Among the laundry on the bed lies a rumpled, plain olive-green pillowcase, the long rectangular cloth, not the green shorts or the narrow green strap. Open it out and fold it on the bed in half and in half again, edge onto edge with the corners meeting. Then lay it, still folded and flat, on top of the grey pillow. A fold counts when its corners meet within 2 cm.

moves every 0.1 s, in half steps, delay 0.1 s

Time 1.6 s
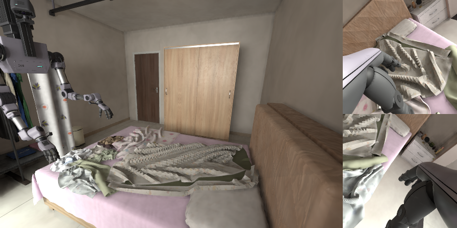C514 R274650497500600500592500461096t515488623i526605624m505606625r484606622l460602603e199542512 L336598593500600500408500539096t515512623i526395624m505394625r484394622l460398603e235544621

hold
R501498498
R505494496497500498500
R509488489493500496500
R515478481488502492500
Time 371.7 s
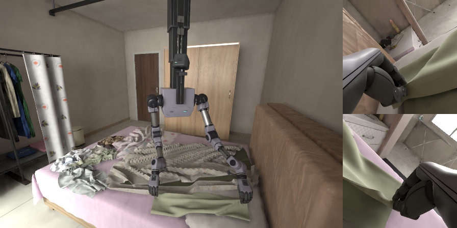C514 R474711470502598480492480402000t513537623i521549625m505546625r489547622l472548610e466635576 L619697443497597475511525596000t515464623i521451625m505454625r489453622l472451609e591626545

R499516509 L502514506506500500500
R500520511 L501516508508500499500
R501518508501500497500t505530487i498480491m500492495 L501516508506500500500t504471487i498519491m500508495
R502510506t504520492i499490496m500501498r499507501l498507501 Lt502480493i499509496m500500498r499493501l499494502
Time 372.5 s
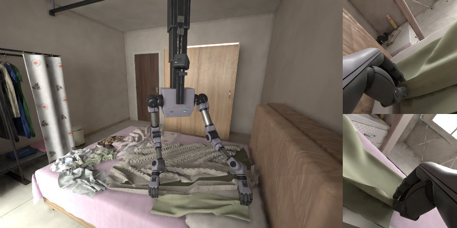C514 R475715472503598480492481402010t515534623i521558626m505559625r488566624l468564611e464635576 L619701445497598480511520597011t515467623i521441626m505441625r488435623l469437611e592626544

Rt500494500m500507500r500503498l499504499 Lt500505501i501495500m500493500l499495499
Rt500499500i500501500r500503499 Lt500501500
Rm500502500
hold
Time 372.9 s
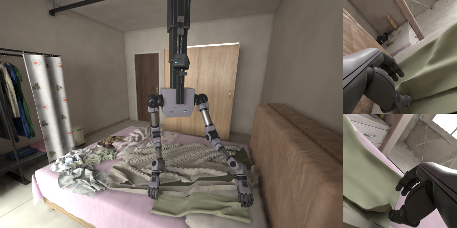C514 R475715472503598480492481402041t515519624i523575625m505574625r487574621l466575609e465635576 L619701445497598480511520597041t515481625i523425626m505425625r487425621l466425609e591626544

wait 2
R500498500 L500498500
R498486507499496498500 L500486500
R497472514499494496500 L501472502
R495458519500492496500 L501460508
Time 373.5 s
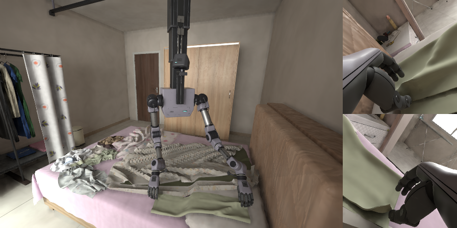C514 R475714473503598480493480402040t515519624i523574625m505574625r487575621l466575609e465635577 L619700445497598480511520597040t515481624i523426626m505425625r487425621l466424609e591626544

R488450520503490497500 L501452514502502499500
R478444515506490498500 L499446524
R468438510508490499500 L496442534500502500500
R458436508511490500500 L494442541
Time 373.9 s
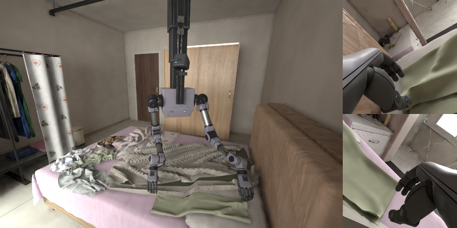C514 R472704477508598482498482402040t515519624i523574625m505574625r487575621l466575609e464633584 L619690448498598481512519597040t515481624i523426626m505425625r487425621l466424609e591629552

R454436509513492501500 L496440545501502502500
R455434505511492502500 L496440545501504502500
R458438503511492500500 L498442544
R465446503509492501500 L495450536
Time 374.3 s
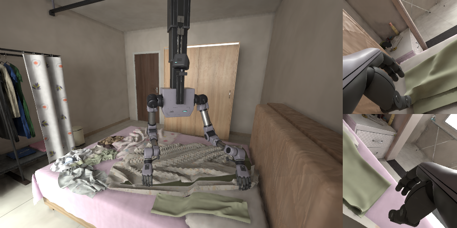C514 R463690479508599490505490401040t515519624i523574625m505574625r487575621l466575609e452631587 L618677457497598481513520597040t515481624i523426626m505425625r487425621l466424609e593632564

R472462505507494502500 L494462528500502500500
R486480501 L497480514
hold
L502498499
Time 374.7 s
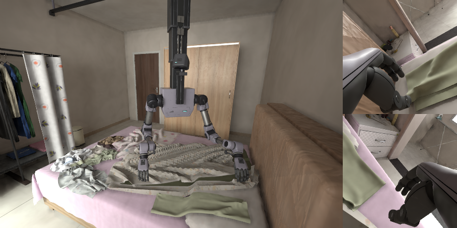C514 R457681480508600496509495401040t515519624i523574625m505574625r487575621l466575609e440630586 L617669464497598481515520597040t515481624i523426626m505425625r487425621l466424609e596633572

hold
L499504496
L500520483496500501500
L501538470493500503500
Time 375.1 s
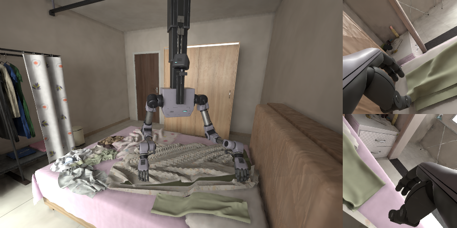C514 R457681479508600496509495401040t515519624i523574625m505574625r487575621l466575609e441630586 L617669463497598480515520597040t515481624i523426626m505425625r487425621l466424609e595633570

L503554458492498501500
L503562452490498502500
L499564449489498500500
L499562449489496500500
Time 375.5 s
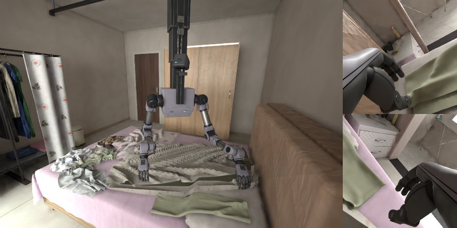C514 R457681479508600495509495401040t515519624i523574625m505574625r487575621l466575609e441630586 L618679455495597475514525596040t515481624i523426626m505425625r487425621l466424609e593632564

L500556451490496502500
L500552457490498502500
L500550468
L500550478496498500500
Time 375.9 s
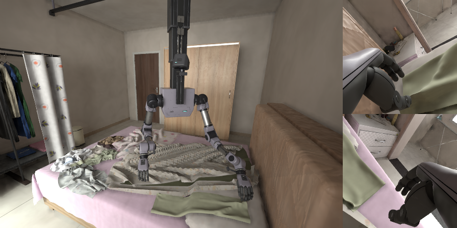C514 R457681479508600495509495401040t515519624i523574625m505574625r487575621l466575609e441630586 L618692444495595468512533594040t515481624i523426626m505425625r487425621l466424609e592629552

L500542489
L499532498
L501520502
hold
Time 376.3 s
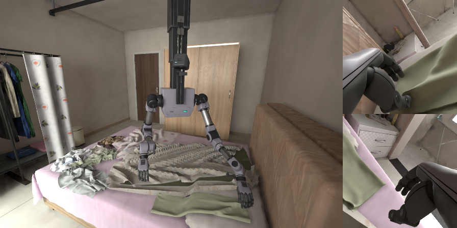C514 R457681479508600495509495401040t515519624i523574625m505574625r487575621l466575609e441630586 L617701441495594466511534593040t515481624i523426626m505425625r487425621l466424609e593625543

hold
hold
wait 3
L499502498
L499504498
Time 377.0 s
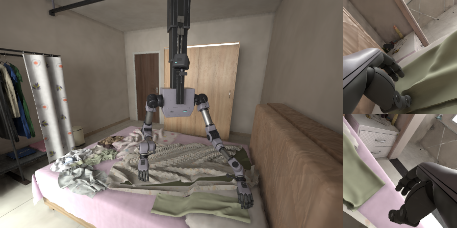C514 R457681479508600496509495401040t515519624i523574625m505574625r487575621l466575609e441630586 L618702441495594466511534593040t515481624i523426626m505425625r487425621l466424609e593625543

hold
L500504500
hold
L499502498
